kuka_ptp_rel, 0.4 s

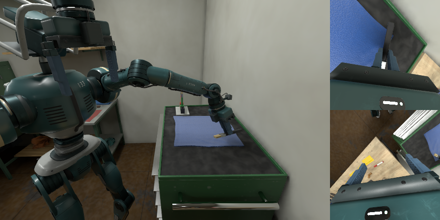R joints 150 14 -120 75 -33 98 -130, 411 -67 1344, 0 0 -100, 0 100 0, 110. L joints 108 -14 126 68 75 48 2, 647 378 1033, 40 11 -91, 75 -61 26, 15. Torso joints 459. Base. Camera 726 -264 1415, -50 77 -40, 85 52 -5

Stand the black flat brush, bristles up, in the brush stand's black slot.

L: PTP_REL {A1 10.14, A2 4.29, A3 4.86, A4 19.92, A5 19.04, A6 -5.79, A7 -0.68}
L: GRIP(0.0)
